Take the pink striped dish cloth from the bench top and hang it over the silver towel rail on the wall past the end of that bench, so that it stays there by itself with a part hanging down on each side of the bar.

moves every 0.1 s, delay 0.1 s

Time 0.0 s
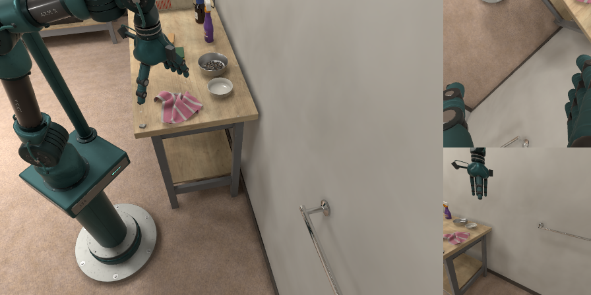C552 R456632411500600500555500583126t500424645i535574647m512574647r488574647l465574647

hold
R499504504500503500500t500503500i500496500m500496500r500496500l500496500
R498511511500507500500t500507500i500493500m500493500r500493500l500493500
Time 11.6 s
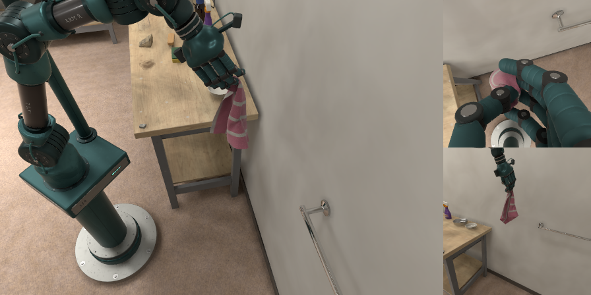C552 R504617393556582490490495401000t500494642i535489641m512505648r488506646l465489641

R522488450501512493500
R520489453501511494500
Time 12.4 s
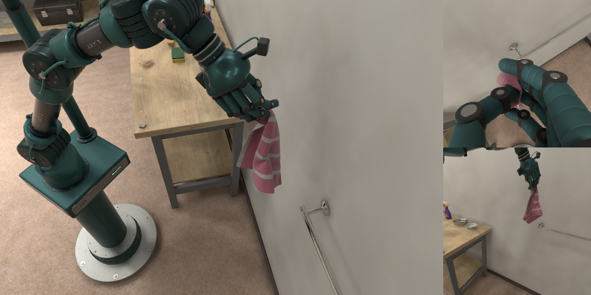C552 R517609360563574477465500406000t500494642i535489641m512505648r488506646l465489641

hold
hold
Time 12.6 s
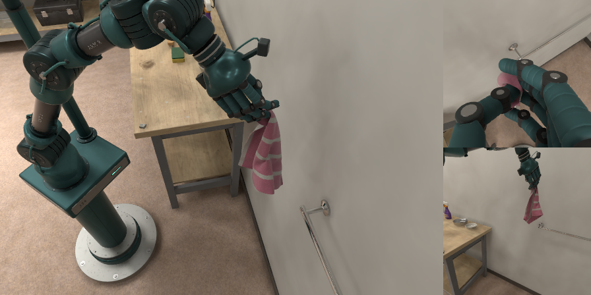C552 R517609360563574476465500406000t500494642i535489641m512505648r488506646l465489641

hold
hold
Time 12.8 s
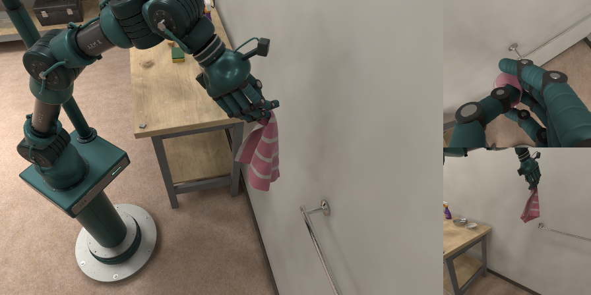C552 R517609360563574476465500406000t500494642i535489641m512505648r488506646l465489641

hold
hold
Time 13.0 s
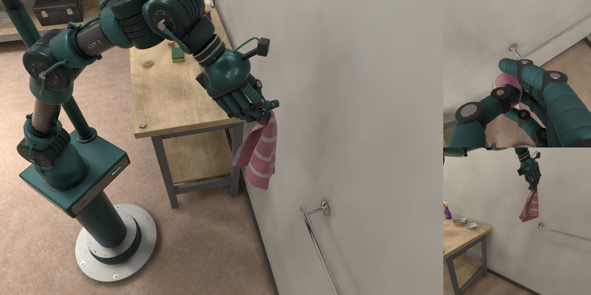C552 R517609360563574476465500406000t500494642i535489641m512505648r488506646l465489641

hold
hold
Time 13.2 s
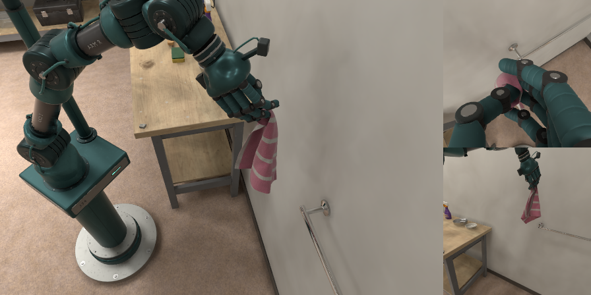C552 R517609360563574476465500406000t500494642i535489641m512505648r488506646l465489641

hold
hold
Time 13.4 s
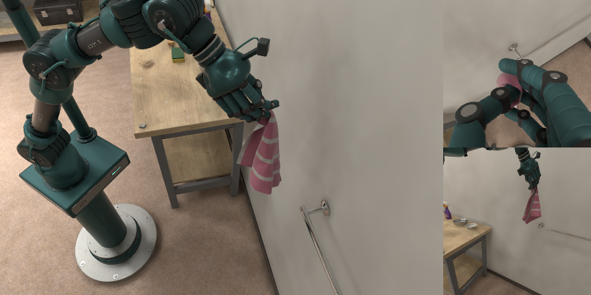C552 R517609360563574476465500406000t500494642i535489641m512505648r488506646l465489641

hold
hold
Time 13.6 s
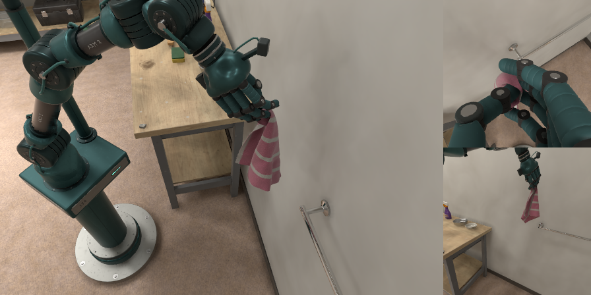C552 R517609360563574476465500406000t500494642i535489641m512505648r488506646l465489641

hold
hold
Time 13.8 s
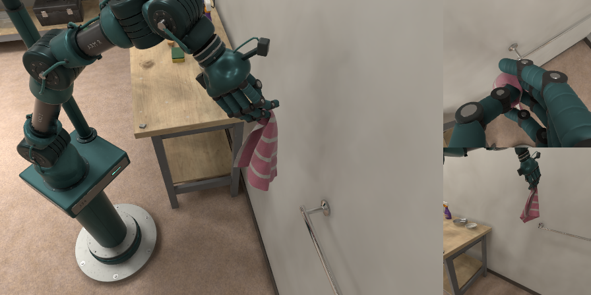C552 R517609360563574476465500406000t500494642i535489641m512505648r488506646l465489641

hold
hold
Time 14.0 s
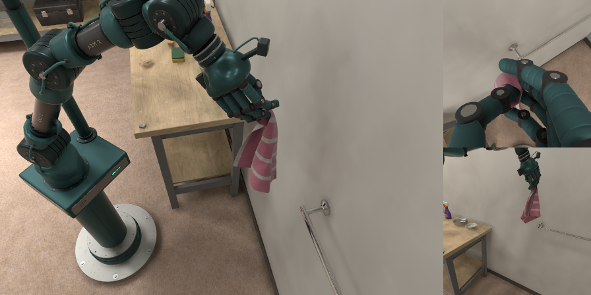C552 R517609360563574476465500406000t500494642i535489641m512505648r488506646l465489641

hold
hold
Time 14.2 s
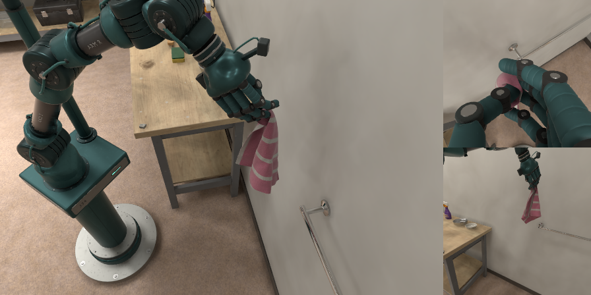C552 R517609360563574476465500406000t500494642i535489641m512505648r488506646l465489641

hold
hold
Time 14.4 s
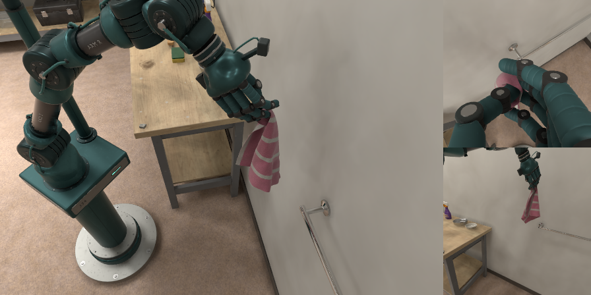C552 R517609360563574476465500406000t500494642i535489641m512505648r488506646l465489641

hold
hold
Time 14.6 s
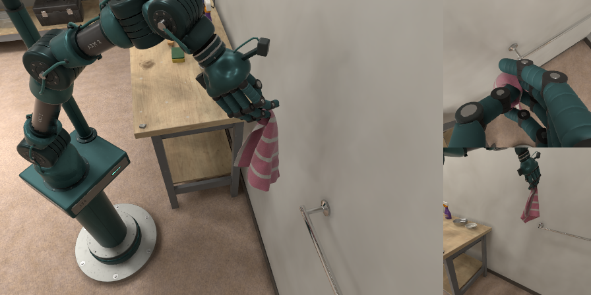C552 R517609360563574476465500406000t500494642i535489641m512505648r488506646l465489641

hold
hold
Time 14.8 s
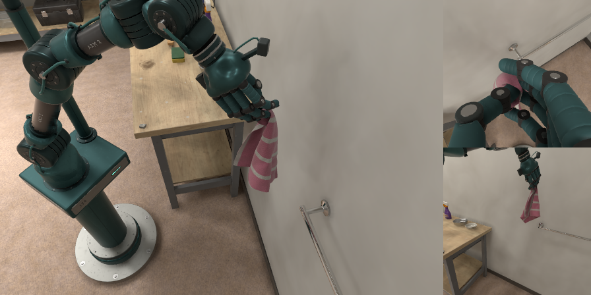C552 R517609360563574476465500406000t500494642i535489641m512505648r488506646l465489641

hold
hold
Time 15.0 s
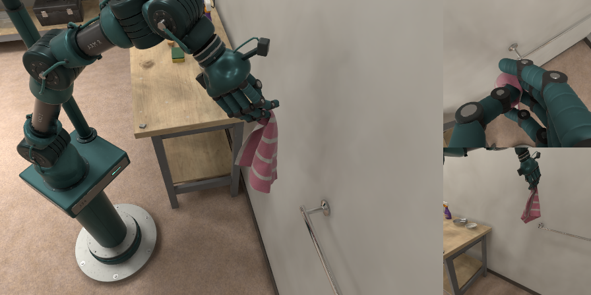C552 R517609360563574476465500406000t500494642i535489641m512505648r488506646l465489641

hold
hold
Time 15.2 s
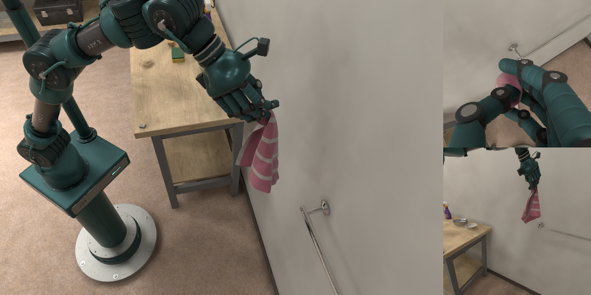C552 R517609360563574476465500406000t500494642i535489641m512505648r488506646l465489641

hold
hold
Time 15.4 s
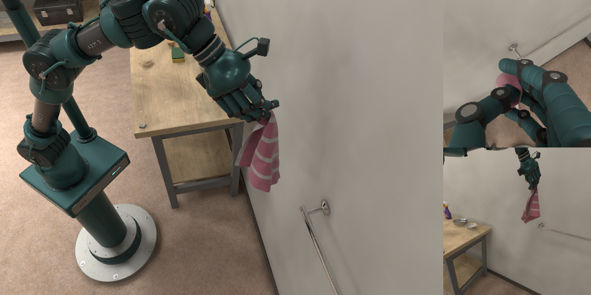C552 R517609360563574476465500406000t500494642i535489641m512505648r488506646l465489641

hold
hold
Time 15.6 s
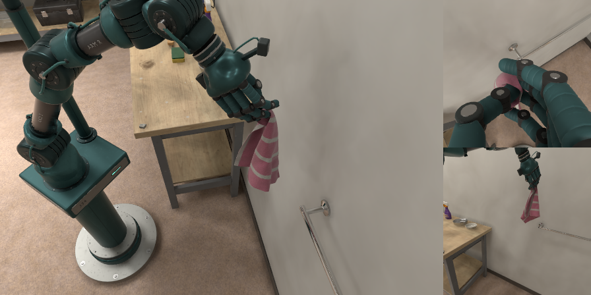C552 R517609360563574476465500406000t500494642i535489641m512505648r488506646l465489641

hold
hold
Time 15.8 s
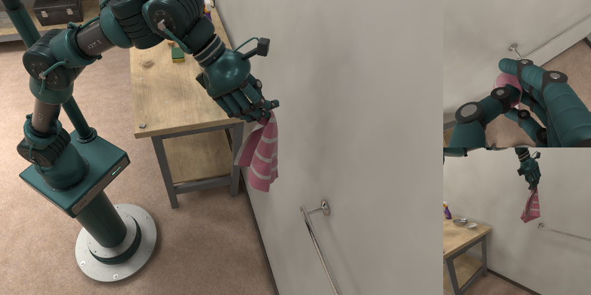C552 R517609360563574476465500406000t500494642i535489641m512505648r488506646l465489641

hold
hold
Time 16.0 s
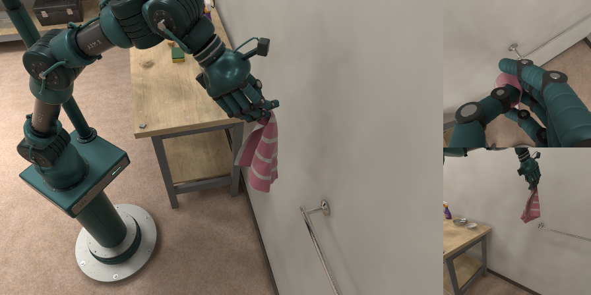C552 R517609360563574476465500406000t500494642i535489641m512505648r488506646l465489641

hold
hold
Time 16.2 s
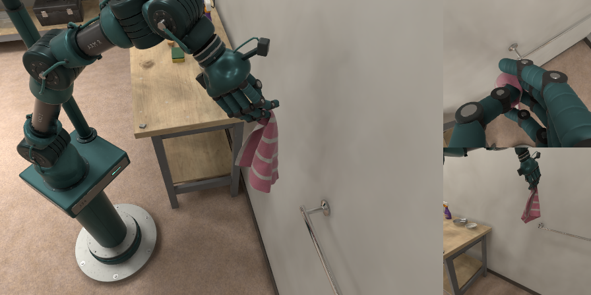C552 R517609360563574476465500406000t500494642i535489641m512505648r488506646l465489641

hold
hold
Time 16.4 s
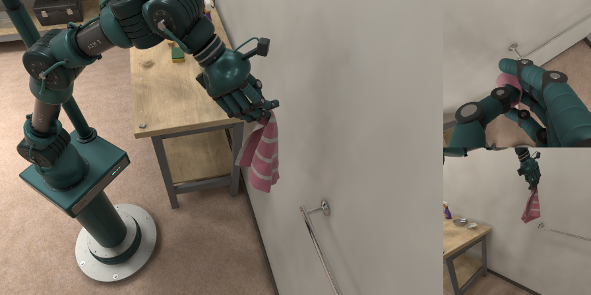C552 R517609360563574476465500406000t500494642i535489641m512505648r488506646l465489641

hold
hold
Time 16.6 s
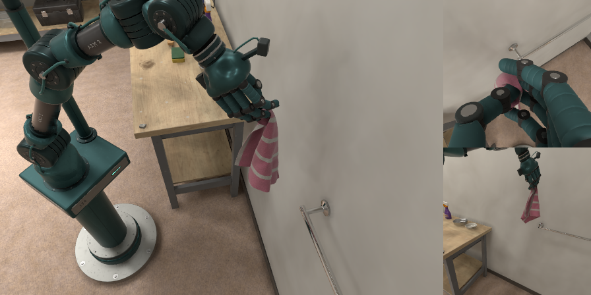C552 R517609360563574476465500406000t500494642i535489641m512505648r488506646l465489641

hold
hold
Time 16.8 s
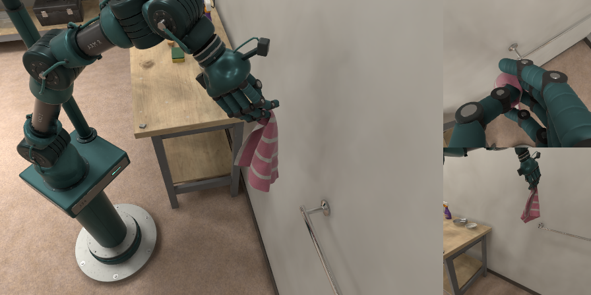C552 R517609360563574476465500406000t500494642i535489641m512505648r488506646l465489641

hold
R505500491498501496500
R511501482497501492500
R516501474496501489500
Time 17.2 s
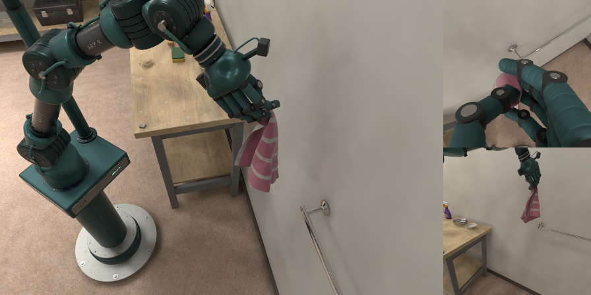C552 R518609358564572475464500407000t500494642i535489641m512505648r488506646l465489641

R520502470495501486500
R523502465494501483500
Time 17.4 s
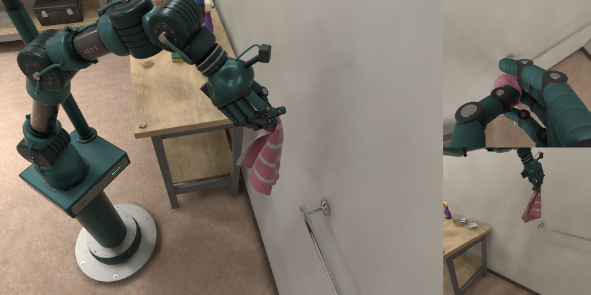C552 R521609353569567473463500407000t500494642i535489641m512505648r488506646l465489641

R525502462493501482500
R525503461493501482500
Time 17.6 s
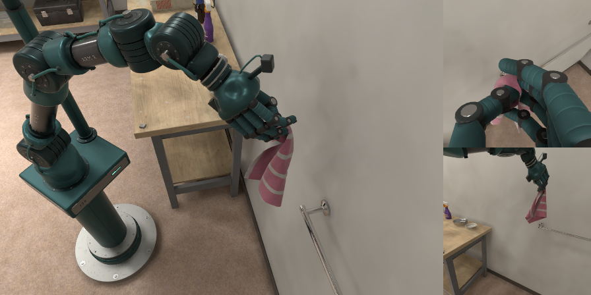C552 R526609345576557469463500407000t500494642i535489641m512505648r488506646l465489641

R526503460493502481500
R526503462493502481500
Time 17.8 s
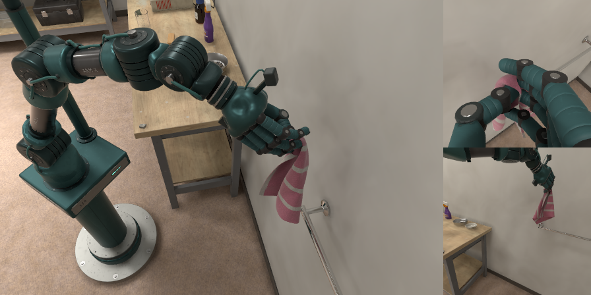C552 R532610337582545466462499408000t500494642i535489641m512505648r488506646l465489641

R528503463492501482500
R530503465493501482500
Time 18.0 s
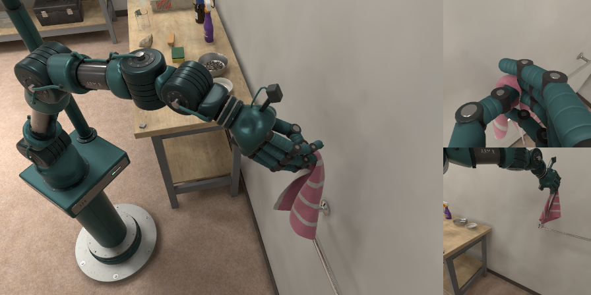C552 R537610329587532462460500408000t500494642i535489641m512505648r488506646l465489641

R530503470494501483500
R530503475494502484500
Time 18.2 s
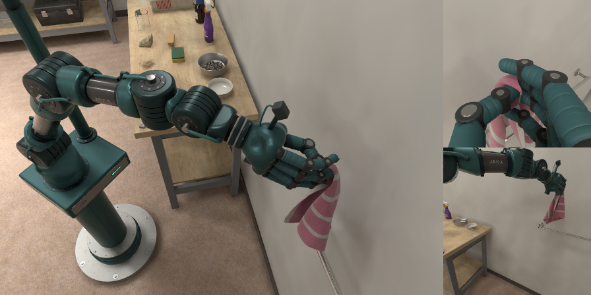C552 R543610321590519461460499408000t500494642i535489641m512505648r488506646l465489641

R530502483494502486500
R530502491495501487500
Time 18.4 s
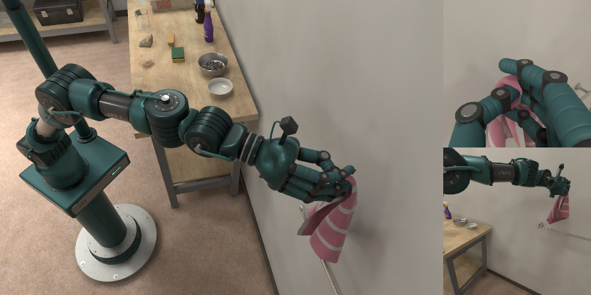C552 R549611315591508459459500409000t500494642i535489641m512505648r488506647l465489641

R528501497495501488500
R525501501496501490500
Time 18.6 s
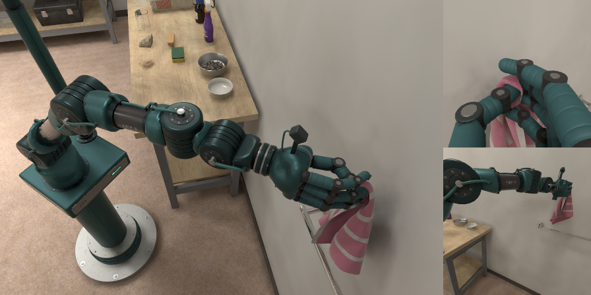C552 R556611313591498458458500409000t500494642i535489641m512505648r488506647l465489641

R522501503497501492500
R520501503
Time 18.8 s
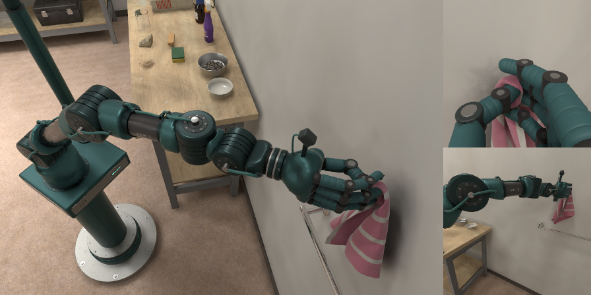C552 R561611313590490458458500409000t500494642i535489641m512505648r488506647l465489641

R520503503
R515506500
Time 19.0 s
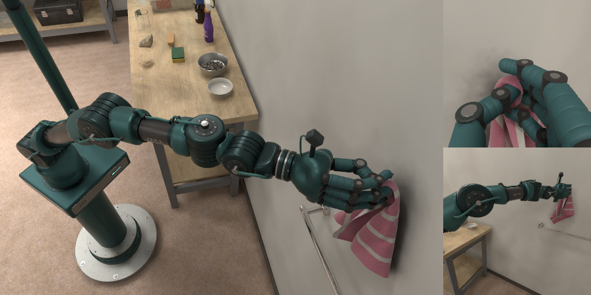C552 R565611313590487458457500410000t500494642i535489641m512505648r488506647l465489641

R511510499
R506514497
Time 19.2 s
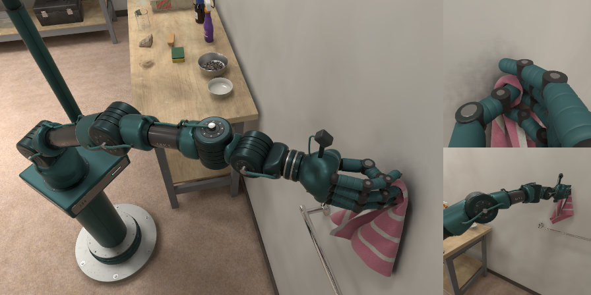C552 R569612313589487457457500410000t500494642i535489641m512505648r488506647l465489641

R504519495
R501521495500499500500
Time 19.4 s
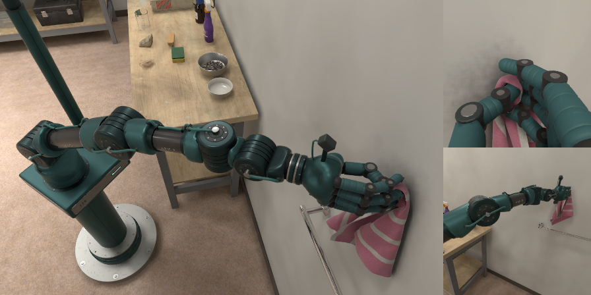C552 R570615313589486457457500410000t500494642i535489641m512505648r488506647l465489641

R501526498500499502500
R500530499501499503500
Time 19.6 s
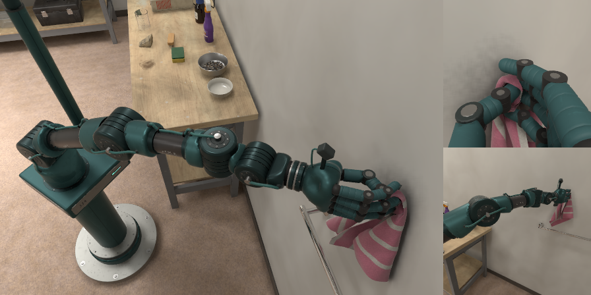C552 R571620312590486458458500409000t500494642i535489641m512505648r488506647l465489641

R500534500502499504500
R500539499502499506500
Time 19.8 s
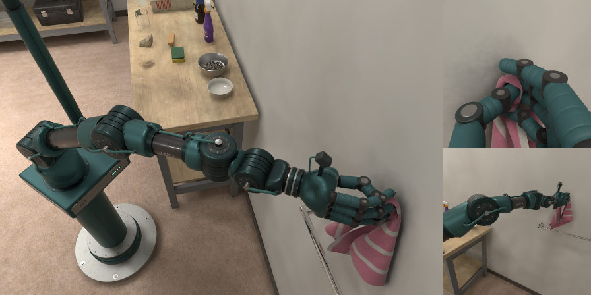C552 R571626312590488458458500409000t500494642i535489641m512505648r488506647l465489641

R500542500502499506500
R499544499502499506500
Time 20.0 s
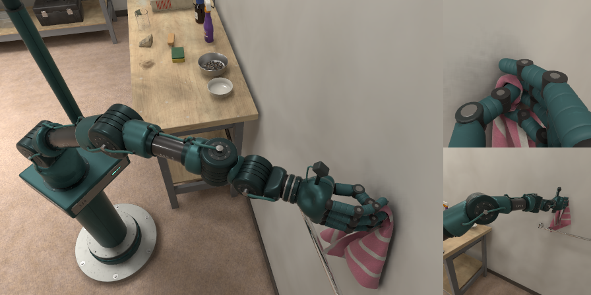C552 R571634312591493459459500409000t500494642i535489641m512505648r488506647l465489641

R497543500502499506500
R490538498502499506500
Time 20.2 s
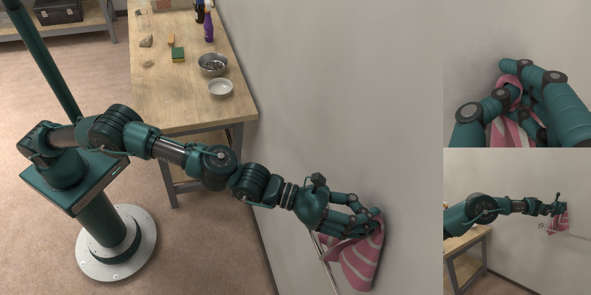C552 R571644311591497460460500409000t500494642i535489641m512505648r488506647l465489641

R480531496503498506500
R468519492503498506500
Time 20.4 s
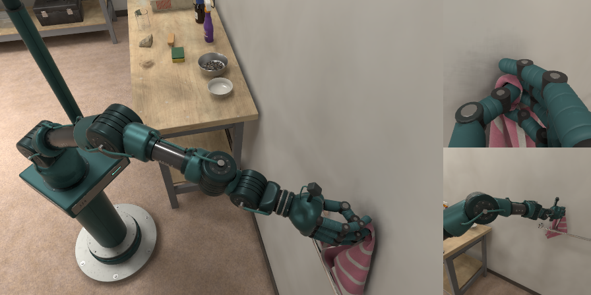C552 R569653311592501460460499408000t500494642i535489641m512505648r488506647l465489641

R461510490502499506500
R458508490502499506500
